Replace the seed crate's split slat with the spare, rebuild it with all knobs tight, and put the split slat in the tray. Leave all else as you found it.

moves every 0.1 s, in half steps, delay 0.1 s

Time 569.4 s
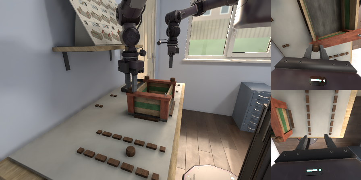C520 R559538462500600500529500596060e614443503 L495549380500600500571500430026e520445319

R504494500
hold
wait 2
L503498499500500500515
L503498499500500500512
hold
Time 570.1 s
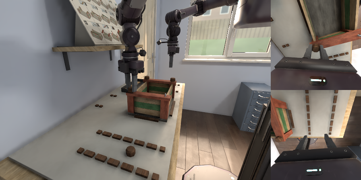C520 R559538462500600500529500596060e615443504 L495549380500600500571500430026e520445319

hold
hold
L501502498
L499506497
L501506498502482501500
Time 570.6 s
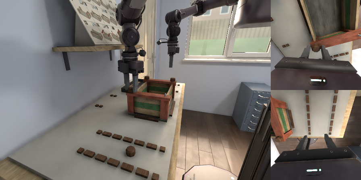C520 R559538462500600500529500596060e615443504 L494549380500600500571500430038e520445319

L503502499502460501500
L503498499500434500500
L503498497500410500500
L503498499500400500500
L503500499498398499500e501514507
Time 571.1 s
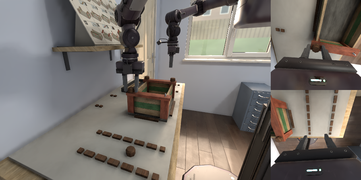C520 R559538462500600500529500596060e615443504 L494550380500600500598500481038e521449318

L503498499500398500500e499512506
L503498499499398502500e501516503
L503498499500398500500e502518505
L503498499500398500500
L503500499500398500500
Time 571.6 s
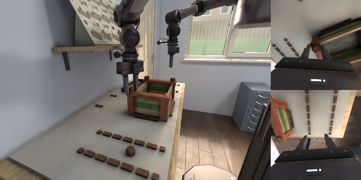C520 R559538462500600500529500596060e615443504 L494549381500600500571500571038e521453317

L503500499500398500500
L503498499500414500500
L503498499500438500500
L503498499500464500500
hold
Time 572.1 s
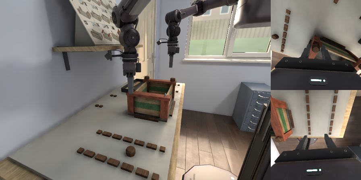C520 R559538462500600500529500596060e615443504 L493550380500600500502500600038e522457316

hold
L502498501500500500462
hold
hold
hold
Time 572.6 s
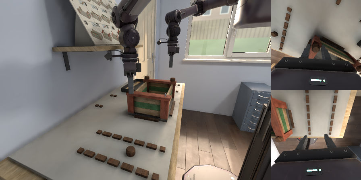C520 R559538462500600500529500596060e615443504 L493550380501600500499500600037e522458317

hold
hold
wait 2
L503498499500510500500
L503500499500530500500
L503500499502552501500
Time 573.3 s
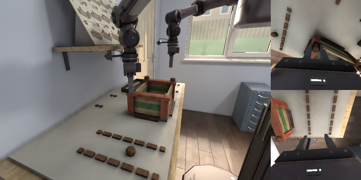C520 R559538462500600500529500596060e615443504 L493550380501600500502500600026e522458316

L503502499502572501500
L503502499500586500500
L503502499500592500500
L503502499500594500500
L503502499500594500500
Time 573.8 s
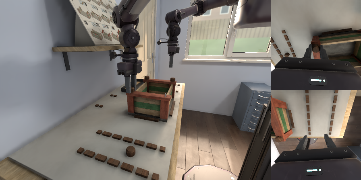C520 R559538462500600500529500596060e615443504 L494550381500600500566500576026e522456317

L503500499502594501500
L503500499500592500500
L503502499500592500500
L503502499500594500500
L503500499500594500500
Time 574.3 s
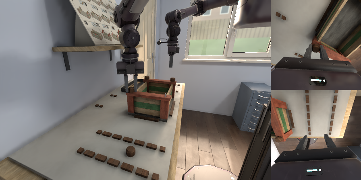C520 R559538462500600500529500596060e615443504 L494550380500600500600500496026e521453317

L503500499500586500500
L503500499500570500500
L503502499500550500500
L503502499500524500500
hold
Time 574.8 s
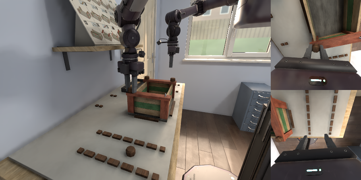C520 R559538462500600500529500596060e615443504 L494550380500600500573500432026e521450318

hold
R501494498 L503498499500500500514
L503498499500500500512
hold
hold
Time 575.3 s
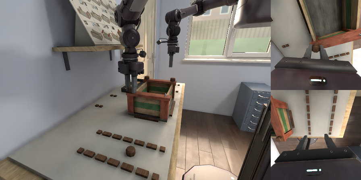C520 R559537462500600500529500596060e615443504 L494550380500600500571500429026e521450318

hold
hold
hold
L501498498
L501498498498492499500
L503498499498472499500
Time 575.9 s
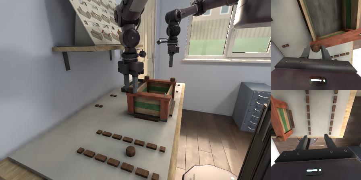C520 R559537462500600500529500596060e615443504 L494550380500600500572500430038e521450318

L504498500500446500500
L503498499500420500500
L503498499500404500500
L503498499500398500500
L501500498500398500500e501512503
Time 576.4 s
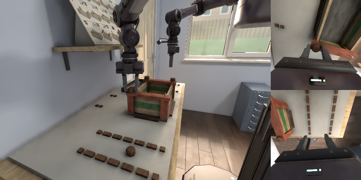C520 R559537462500600500529500596060e615443504 L494550380501600500599499490038e521453317

L501500498500398500500e501510503
L502498501500398500500e503514503
L503498499500398500500e503516503
L503500499500398500500
L504498500500398500500
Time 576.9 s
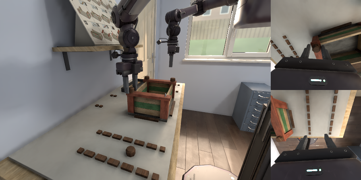C520 R559537462500600500529500596060e615443504 L493550380501600500564499577038e522457316

L504498500500406500500
L503498499500424500500
L502498501499450502500
L504500500500478500500
L503498499500494500500
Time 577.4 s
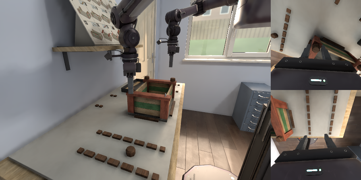C520 R559537462500600500529500596060e615443504 L493550380500600500500500600038e523461315

hold
hold
L503498499500502500462
hold
hold
hold
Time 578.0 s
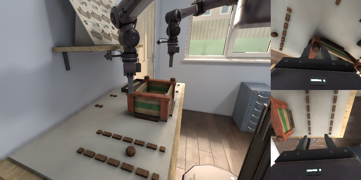C520 R559537462500600500529500596060e615443504 L493550380500600500500500600032e523461315

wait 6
L503500499
hold
hold
L503500499500520500500
L503500499500546500500e495490506
L503500499500572500500e495484506
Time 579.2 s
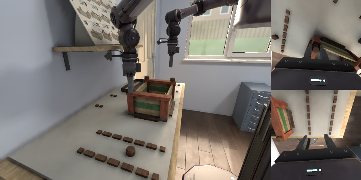C520 R559537462500600500529500596060e615443504 L493550380500600500511500599026e523461316

L503500499500592500500e497486507
L501500498500602500500e496486509
L501500498500604500500e494486508
L501500498500602500500e496486509
L501500498500602500500e496486509
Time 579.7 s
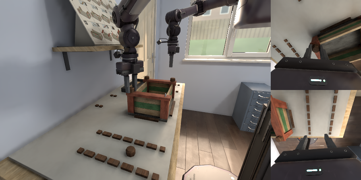C520 R559537462500600500529500596060e615443504 L494550381500600500585500553026e522456316

L501500498500602500500e496486509
L501500498501602498500e496486509
L501500498501604498500e495484511
L502498496500600500500
L499498497500580500500
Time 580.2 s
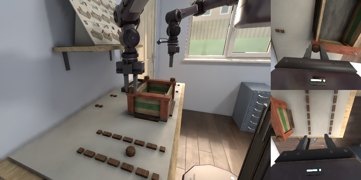C520 R559537462500600500529500596060e614443504 L494550380500600500592500460026e521452317

L499498497500558500500
L499498497500530500500
L499498497500510500500
hold
hold
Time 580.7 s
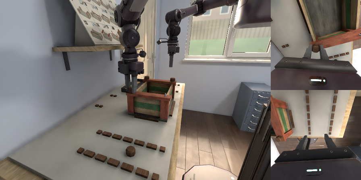C520 R559537462500600500529500596060e614443504 L495550380500600500571500429026e521450318

R503494499 L501498498500500500500
hold
hold
hold
R501494498 L503498499500500500500
hold
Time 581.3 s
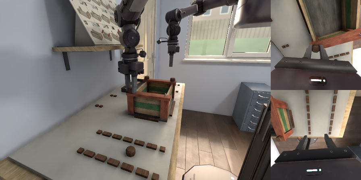C520 R559536462500600500529500596060e615442504 L495550380500600500570500429026e521450318

hold
hold
L503498499500500500515
L503498499500500500512
hold
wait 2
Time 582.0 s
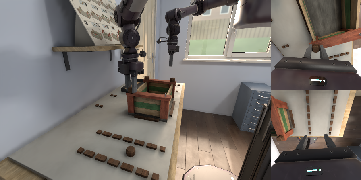C520 R559536462500600500529500596060e615442504 L495550380500600500570500429027e521450318

hold
hold
L501500498
L501500498500498500500
L503500499500484500500
L503498499500464500500
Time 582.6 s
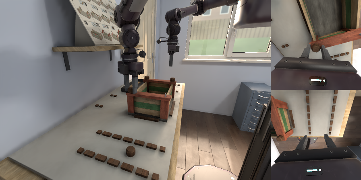C520 R559536462500600500529500596060e615442504 L494550380500600500572500430038e521450318

L503498499500438500500
L503498499500414500500
L503500499500402500500
L501500498500398500500e502514505
L501498498500396500500e502512505
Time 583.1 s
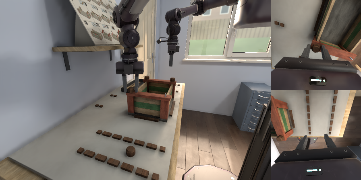C520 R559536462500600500529500596060e615442504 L494550380500600500600500496038e522454317

L503498499500396500500e502514505
L503498499500398500500
L503498499500398500500
L503500499500398500500
L503500499500398500500
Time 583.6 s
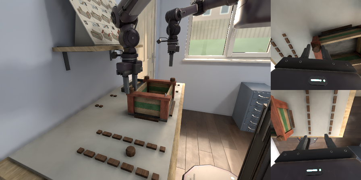C520 R559536462500600500529500596060e615442504 L493550380500600500559500581038e523458316

L504498500500412500500
L504498500500432500500
L504498500500458500500e499500506
L503498499
hold
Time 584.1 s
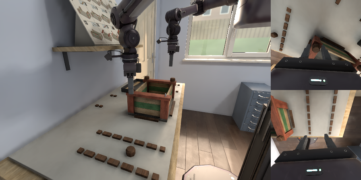C520 R559536462500600500529500596060e615442504 L493550380500600500499500600038e524461315

hold
L503498499500500500462
hold
hold
hold
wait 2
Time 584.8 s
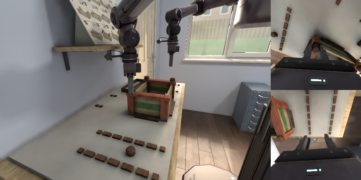C520 R559536462500600500529500596060e615442504 L493550380500600500499500600026e523461315

hold
hold
L503498499500522500500
L502498501500548500500
L502498501500572500500e491476511
L502498501500592500500e490470513
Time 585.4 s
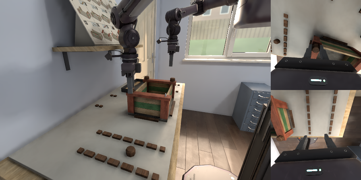C520 R559536462500600500529500596060e615442504 L493550380501600500524500597026e523460315

L502498501500600500500e493478510
L502498501500602500500e495484511
L500498500500602500500e495486511
L500498500500602500500e495484511
L501498498500604500500e495484511
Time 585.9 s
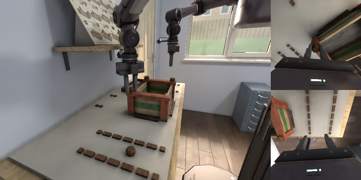C520 R559536462500600500529500596060e615442504 L494550380501600500593499536026e521454317

L501498498500602500500e495484511
L501498498500602500500e497484512
L500498500500598500500e497484512
L500498500500580500500e497486512
L500498500500558500500
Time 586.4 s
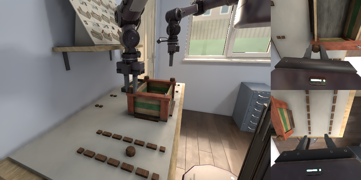C520 R559536462500600500529500596060e615442504 L495550380500600499584499446026e520449318

L500498500500532500500
hold
hold
R503494499 L503498499500500500500
hold
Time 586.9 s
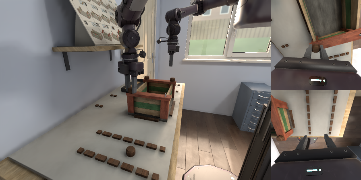C520 R559536462500600500529500596060e615442504 L495550380500600499571499429026e520448319

hold
hold
L503498499500498500515
L503498499500500500512
L503498499500500500500
hold
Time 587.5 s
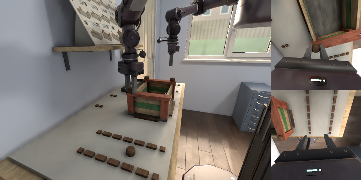C520 R559535462500600500529500596060e615442504 L495550380500600499571499429026e520448319

hold
L503498499
L501496498500498500500
L501496498500482500500
L501496498500460500500
L503498499500434500500
